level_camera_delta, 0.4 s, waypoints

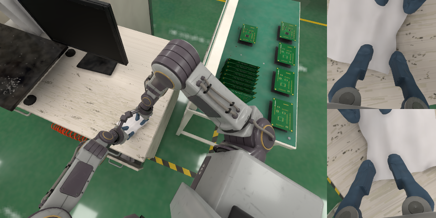R -120 637 186, -37 88 -30, -73 -8 67, 18. L -173 638 129, 27 88 39, 73 8 -67, 23. Base. Camera 681, 0 93 36, 100 0 0

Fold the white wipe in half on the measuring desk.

R515502486521500523500 L516503489522500523495 B500500500
